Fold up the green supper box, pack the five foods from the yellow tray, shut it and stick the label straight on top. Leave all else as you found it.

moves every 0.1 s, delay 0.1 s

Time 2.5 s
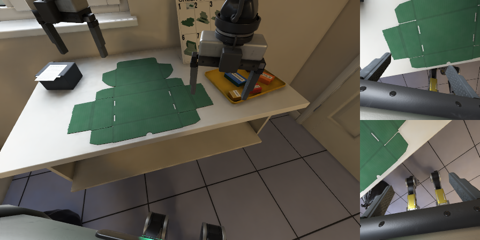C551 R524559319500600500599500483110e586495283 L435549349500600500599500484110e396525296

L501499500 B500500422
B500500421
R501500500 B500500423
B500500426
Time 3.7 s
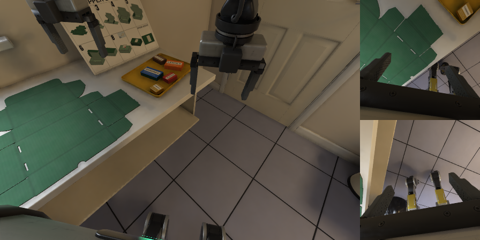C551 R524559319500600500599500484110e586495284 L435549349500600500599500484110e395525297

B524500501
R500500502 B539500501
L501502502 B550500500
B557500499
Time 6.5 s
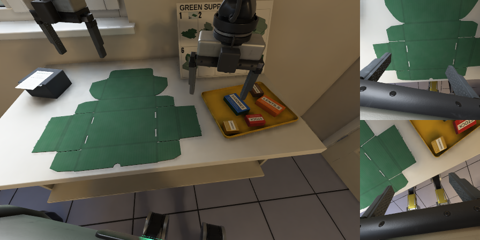C551 R523559319500600500599500483110e585495284 L434549348500600500599500484110e395525296

B500500569
B500500563
L501500500 B500500556
R501500500 B500500548
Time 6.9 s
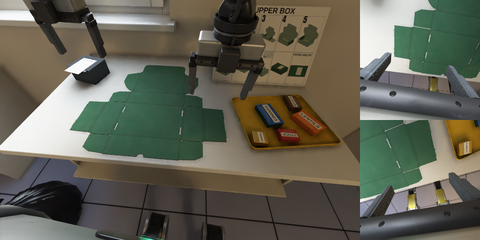C551 R523559319500600500599500483110e586495284 L434549348500600500599500484110e395525296

B500500540
B500500531
B500500522
R501500500 L501500501 B500500512
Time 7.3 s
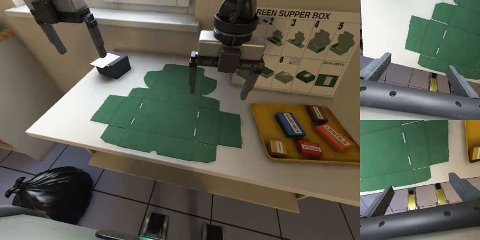C551 R523559319500600500599500483110e586495284 L434549348500600500599500484110e395525296

hold
R501500500
L501500500
hold
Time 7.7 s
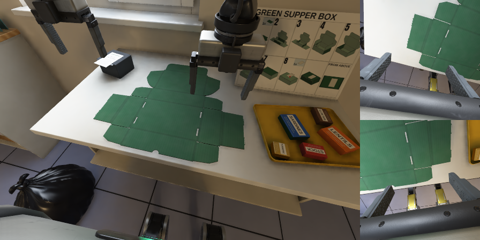C551 R523559319500600500599500484110e586495284 L434549349500600500599500484110e395525296

hold
R493510506 L499510492500501500460e491499491
R484522512500501500500 L498522482500501500460e482497481
R475533517500502500500 L496532474500502500460e477502475
R469539520500503500500 L496538470500503500460e477509473
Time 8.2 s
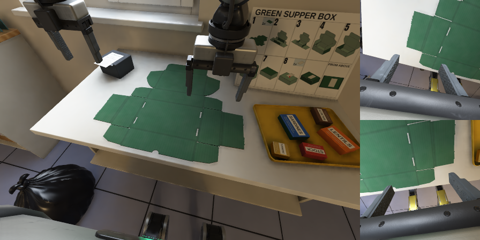C551 R519565322500600500598500483110e579499288 L434555344500600500598500483067e389524290

R466543522500503500500 L496544466499503500460
R466547522501502500500 L495547465499503500471
R469548521501502500500 L495549471
R474547519501502500500 L496549479500501499500
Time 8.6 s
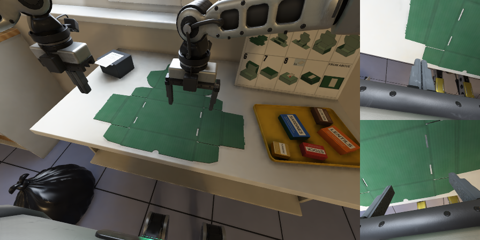C551 R505584331500600500598500479110e563512296 L432574330499600500598501478000e381530278

R483544513 L498545488500501499500
R491539507501501501500 L500539495
R496532503 L500532499
R498525502 L500525500
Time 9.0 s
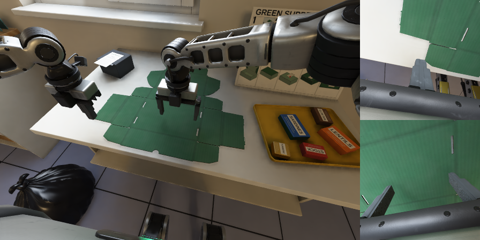C551 R499601336500600500597500477110e555523298 L431592325500600500597500477000e380533275

R499514501 L499514500
R500505500
hold
hold
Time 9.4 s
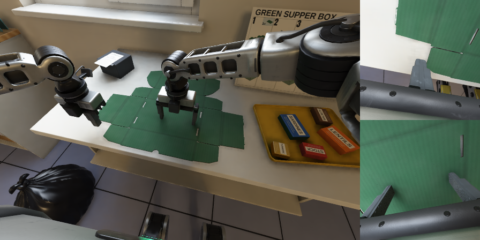C551 R498605336500600501597500477110e554525298 L431598325500600500597500477000e380534275

hold
hold
L500500502
hold
L501500501
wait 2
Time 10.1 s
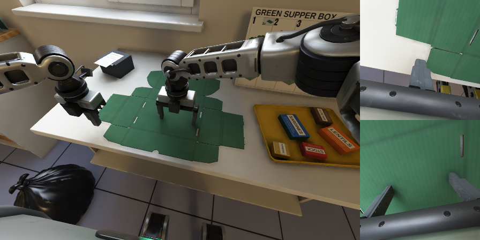C551 R498605336500600501597500477110e554525298 L431597326500600500597500477000e380534276

R500507500500500499500 L500510500
R500508500 L501519500500501500500
R500509500499500499500 L502522501
L503517501
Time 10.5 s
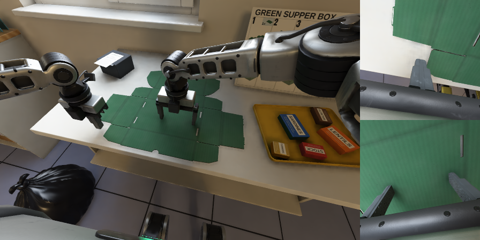C551 R498605336500600500597500477109e554525299 L432603326500600500597500477000e381536277

L507510499
L510504498
L508500499
L505498500
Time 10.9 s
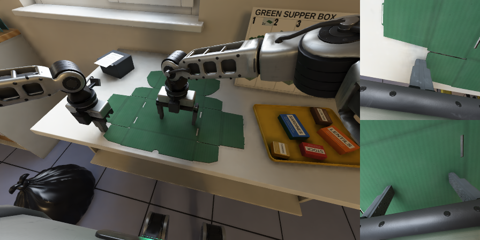C551 R498605336500600500597500477109e554525299 L434606325499600500597501477000e382537278

L505492499
L506486499
L508481498
L511479498
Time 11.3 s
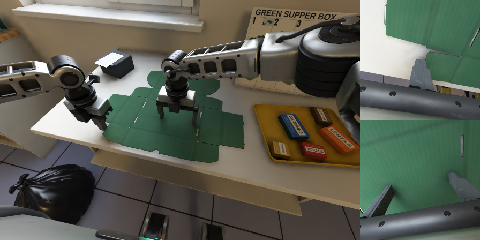C551 R498605336500600500597500477109e554525299 L435600325499600501597501477000e381536278

L516479497
L520482496
L525487494499501497500
L529493493498501495500
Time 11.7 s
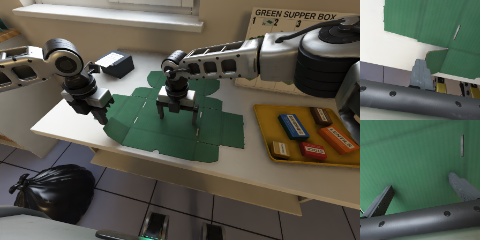C551 R498606337500600500597500477109e554526299 L441592324499600501597501477000e383535281

L536503491497501491500
L540514490496501488500
L538522493496500487500e506508508
L534520494497500488500
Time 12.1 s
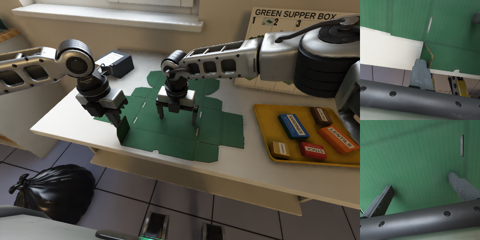C551 R498605336500600500597500477109e554525299 L456595320514599496596486477000e386537285

L526524495498500490500
L518525497498500492500
L508517499499500495500
L502505501500500499500
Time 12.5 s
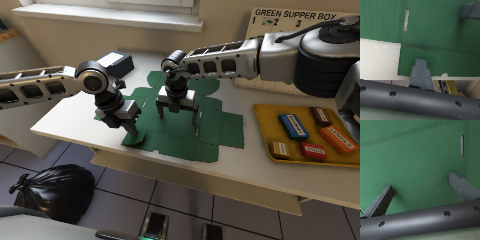C551 R498605336500600500597500477109e554525299 L464604318525597494594474477000e388541287

L495486504501500505500
L491472510502500510500
L493474528502500509500
L495485545501500506500
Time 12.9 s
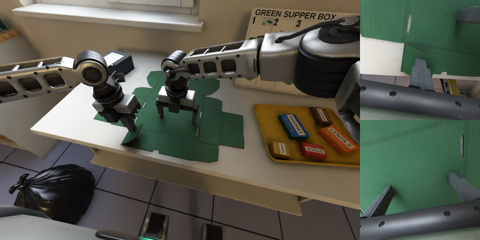C551 R498605337500600500597500477109e554526299 L462595323515599496596485477000e390539291

L491494553501500505500
L485499553501500504500
L478502551501500504500e513495513
L474502549501500504500
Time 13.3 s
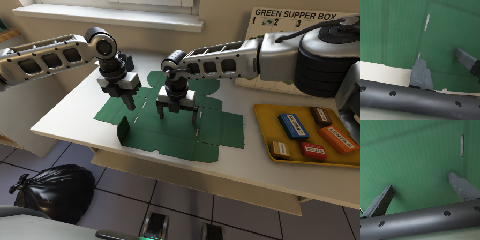C551 R498605336500600500597500477109e554525299 L456594345509600497597491477000e398538298

L472502549501500504500
L473504549501500503500
L479510550502500503500
L486516550502500504500
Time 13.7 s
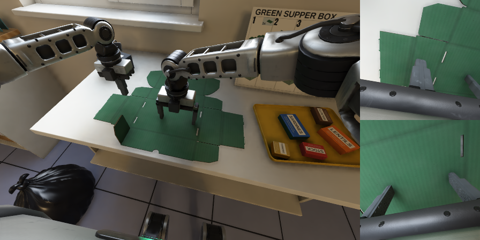C551 R498605337500600500597500477109e554525299 L446595365505600498597495477000e406538304

L493520545502500504500
L498520536501500503500
L501520520501500502500
L504518507
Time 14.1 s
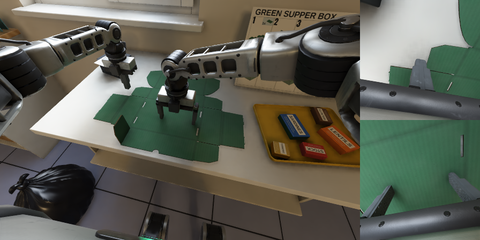C551 R498605336500600500597500477109e554525299 L444602379501600499597499477000e422540312

L507512499
L510505498
L507501498
L503499500
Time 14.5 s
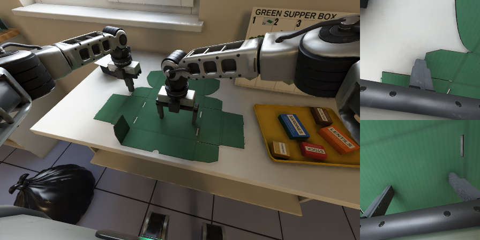C551 R498605336500600500597500477109e554525299 L448605378500600500597500477000e422542312

L501494501
L503488501
L506483500
L508481499e498488500
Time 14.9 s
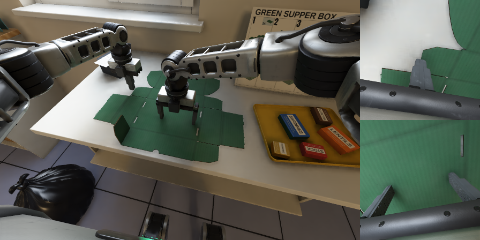C551 R498605336500600500597500477109e554525299 L449600378500600500597500477000e422540312

L511480498
L514482497
L520486496499500498500
L525491495499500496500
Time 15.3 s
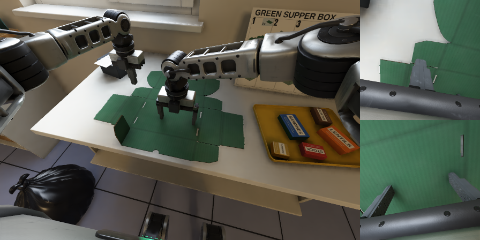C551 R498606337500600500597500477109e554526299 L455592377501600500597499477000e422536313

L531499493498500493500
L534507492497500490500
L534516492497500488500
L532522493497500489500
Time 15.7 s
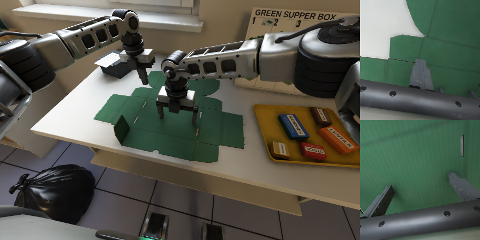C551 R498606336500600500597500477109e554526299 L469594373514599497596486477000e425539313

L526526495497500490500
L518526497498500492500
L509518498
R500507499 L502506500
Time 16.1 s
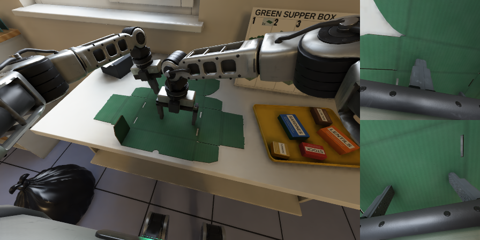C551 R498606336500600500597500477109e554526299 L477604371525597494594475478000e428546312

R501501499 L496487500501500505500e496488501
R501493499 L492473495502500510500e492478503
R501484499 L496477477503500511500e482486498
R503478498 L502492458502500510500e475496492
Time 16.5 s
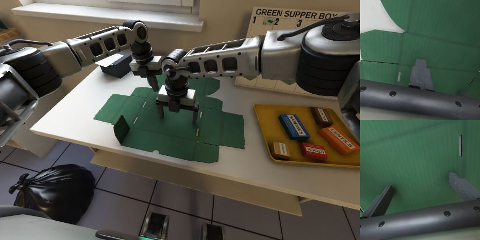C551 R498602336501600500597499477110e555523298 L476596367514599497596486477000e423540312

R517484488500500500500e523480497 L505503449502500509500e476500491
R534493476500500501500e540478495 L506505449502500508500
R543498469 L506505454501500506500
R541499469 L504504462500500505500
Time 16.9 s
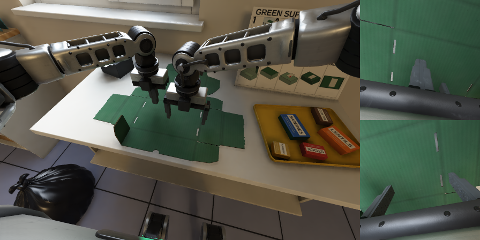C551 R510598328500600500597500477110e569515296 L478597346503600500597498477000e415540309

R525500479 L502503478
R509500492 L501502492
hold
hold
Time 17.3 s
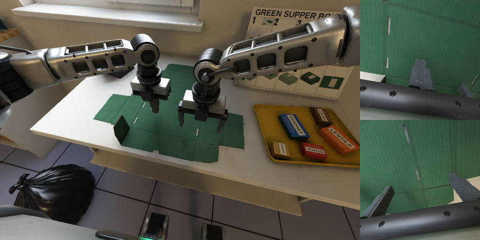C551 R517598322500600500597500477110e576513294 L479598340500600500597500477000e414541308

R500500500500500500500
hold
hold
L501501499
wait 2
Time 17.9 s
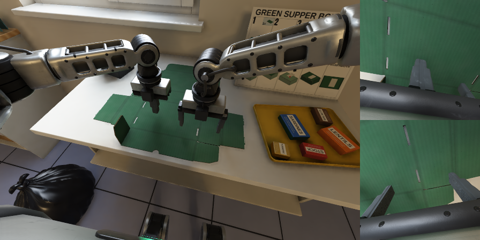C551 R517598322500600500597500477110e576513294 L479598340500600499597500477000e414541308

hold
R493501505 L491499510
R486501511 L481499520
R482502514 L472498528
R482502514 L468498531
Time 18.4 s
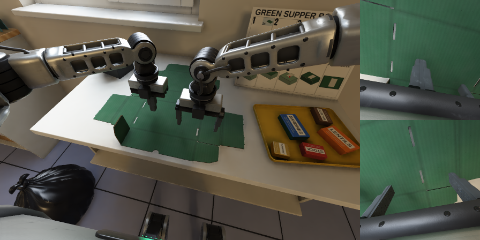C551 R513598325500600500597500477110e571515296 L474598346500600499597500477000e412540307

R481502513 L466497533
R481502514 L465498534
R481503514 L466498536501500501500
R482504514 L468499536
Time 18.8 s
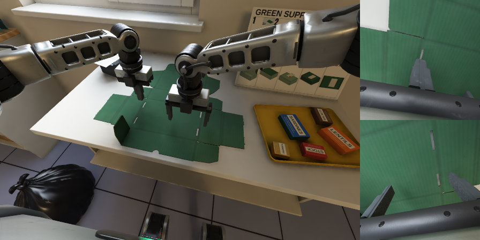C551 R505599331500600500597500477110e562518297 L459597360500600499597499477000e411539307

R485509512 L471503535
R488513510 L474508533
R493515505 L481512529
R497514502 L487515523
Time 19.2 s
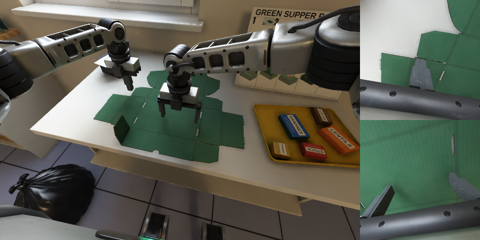C551 R499603336500600500597500477110e555524298 L447599374500600499597500477000e418540310

R500511500 L495516513
R500508500500500499500 L501515504
L502511500e501501500
hold
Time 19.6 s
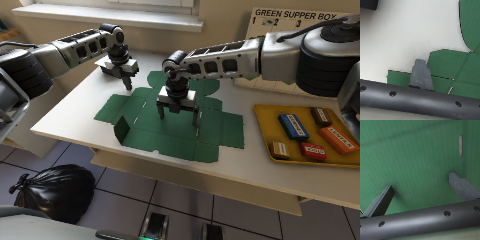C551 R498606336500600500597500477110e554525299 L445605379500600500597500477000e422541312

hold
hold
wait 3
L500501502
hold
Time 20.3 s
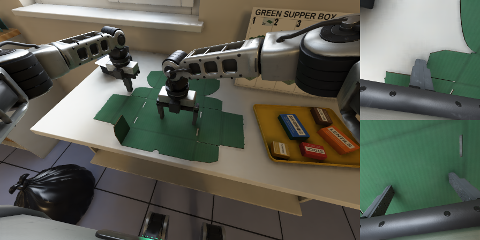C551 R499605336500600500597500477110e554525299 L445605379499600500597501477000e422541312

L500501501
hold
hold
R501509500499500498500 L500504500
R501510500499500497500 L501506500
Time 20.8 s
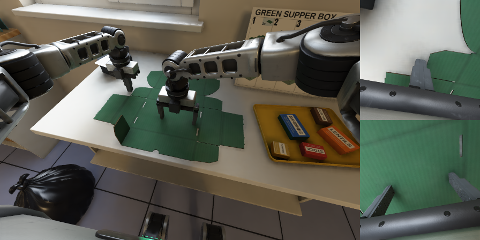C551 R498605336500600500597500477109e554525299 L445606379499600500597501477000e422541312

L506505499
L510503498
L509502499
L507500500
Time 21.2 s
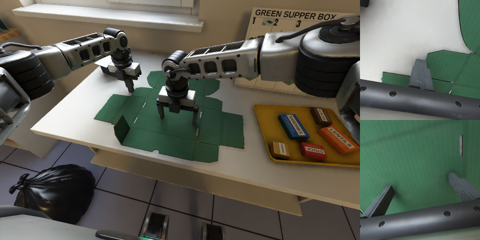C551 R499606336500600500597500477109e554525299 L447606379498600501597502478000e422542312

L507495500
L508488500
L511482499
L514479497
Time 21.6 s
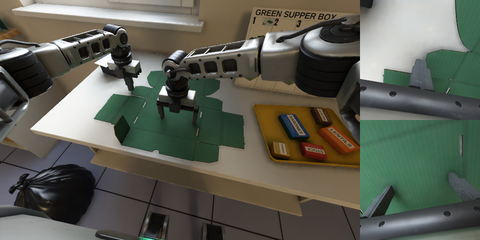C551 R499605336500600500597500477109e554525299 L447602379498600501597502478000e422540312

L519480496
L523483495499501497500
L528488494498501496500
L533495493498501494500
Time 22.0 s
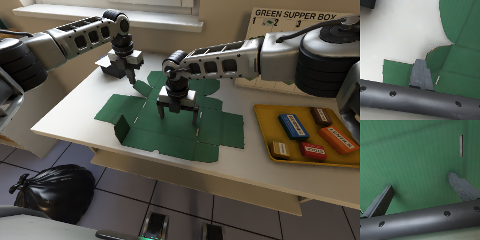C551 R499606337500600500597500477109e554525299 L453592377499600501598501478000e422536313

L540505492497501491500
L537509493497500489500
L537516493497500488500e508511500
L534522493497500488500e507511500
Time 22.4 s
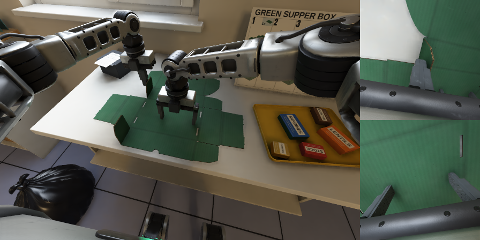C551 R498606337500600500597500477109e554525299 L470595374514599497596486477000e426540313

L526526495497500490500e507513499
L518525497498500492500e506516498
L509517499
R501509499 L502506500
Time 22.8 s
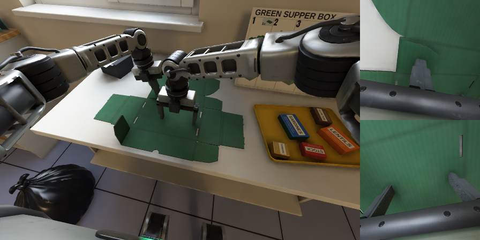C551 R499606337500600500597500477109e554525299 L478604372525597495594475478000e428545313

R501502499 L497490499501500505500
R501494499 L494476494502500510500
R501485499 L497478476503500511500
R504479498 L502491457502500510500
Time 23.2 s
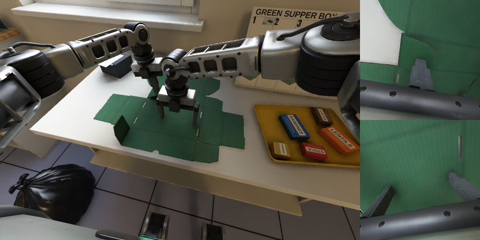C551 R499603336502600499597498477110e554523298 L477597367514599497596486478000e424541312

R519484488501500501500e525479497 L505503448501500509500e477499491
R536492476501500502500 L506505448501500507500e481497493
R545496468500500502500 L506505454501500506500e488500495
R541498467 L504504463501500505500e494502497
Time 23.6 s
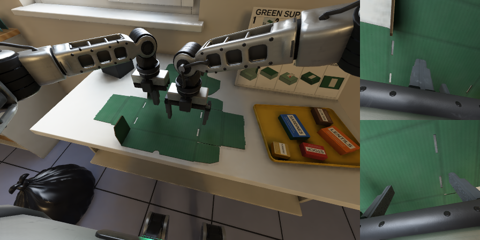C551 R511598327500600501597500477110e570515296 L479598346503600500597497477000e416541309

R525499478 L502503478500500503500
R510501491
hold
R500501500
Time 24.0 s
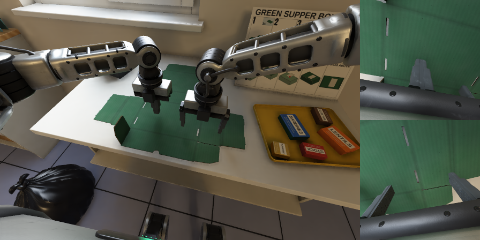C551 R518598322500600500597500477110e577512293 L480599340500600500597500477000e415541308

hold
hold
L500500500
L501500499
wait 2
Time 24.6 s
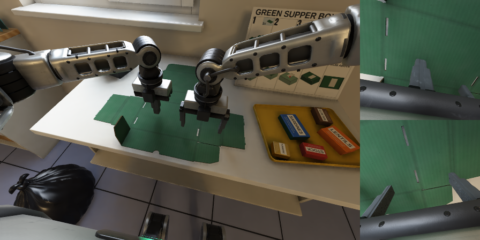C551 R518598322500600500597500477110e577512294 L480599340500600500597500477000e415541308

hold
L500504500500500500540
L500511500500500500540
L500517500500500501540
L500519499500500501540
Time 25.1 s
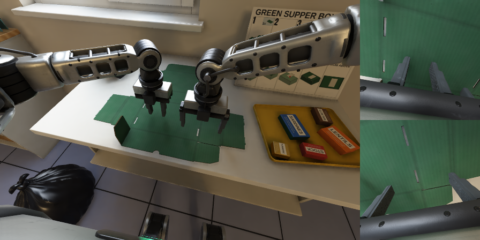C551 R518598322500600500597500477110e577512294 L480603340500600500597500477050e415543308

L500519499500500500540
L500518500500500499531
L499519499
hold
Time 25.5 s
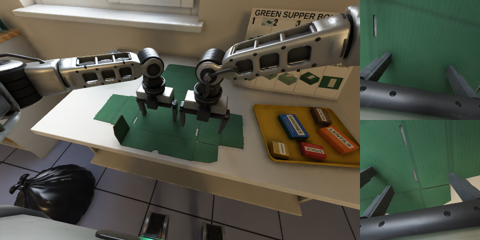C551 R518598322500600501597500477110e577513294 L481606341500600501597500477109e416545309

R499501502
hold
hold
R510500493500500500460
R521499483500500500460
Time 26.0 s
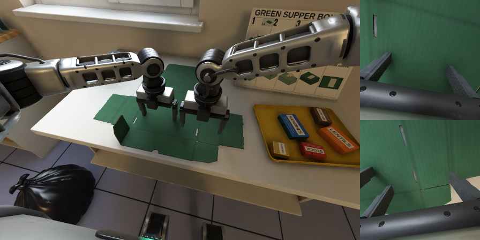C551 R518598322500600501597500477110e578512294 L481606341500600501597500477109e416545309

R527499477499500500460 L494518500
R527501475499500500460
R523506474499500499460
R518511474499500499468
